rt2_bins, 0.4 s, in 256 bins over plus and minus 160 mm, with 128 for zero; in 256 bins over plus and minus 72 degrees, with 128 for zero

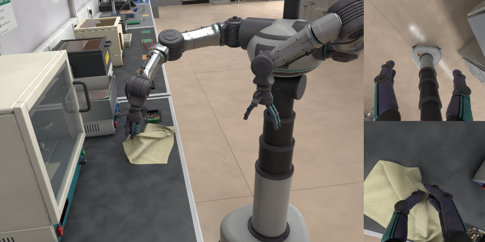R 453 -316 50, 19 -19 -96, -19 -97 15, 0, tips 0 -4 97, 8 4 98, -8 1 98. L 271 52 126, 0 0 -100, 0 -100 0, 83, tips 0 50 96, 8 -49 97, -8 -49 97. Camera 1039 396 569, -68 -57 -47, -62 78 -6

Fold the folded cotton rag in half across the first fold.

0 127 141 138 109 123 141 255 128 128 128 128 128 128 128 128 128 128 128 128 128 128 128 0 128 128 128 128 128 128 128 128 128
